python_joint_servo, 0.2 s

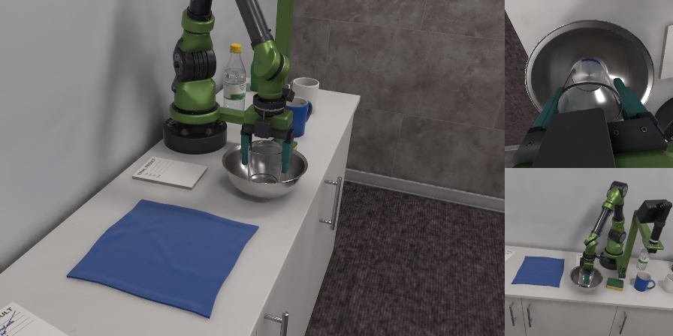R joints -48 11 9 130 -14 45 46, 172 250 804, 0 0 -100, 0 -100 0, 81. Camera 1123 525 1332, -83 -27 -48, -33 94 4
arm.servo_j([-0.831, 0.195, 0.149, 2.267, -0.251, 0.792, 0.804])
arm.gripper.move(0.081)

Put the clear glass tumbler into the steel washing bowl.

arm.servo_j([-0.813, 0.205, 0.153, 2.264, -0.226, 0.803, 0.766])
arm.gripper.move(0.076)
